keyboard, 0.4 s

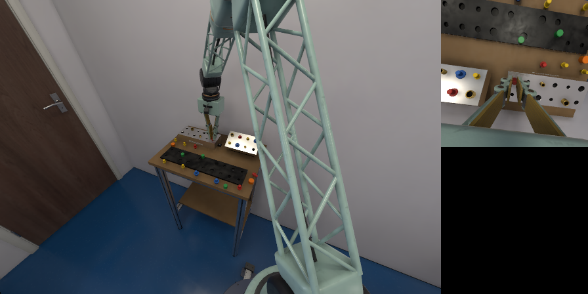R -48 555 793, 0 100 2, -92 -1 40, 12. Base. Head -21 39. Camera 1523, 0 63 78, 100 0 0

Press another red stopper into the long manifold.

> f7 x2
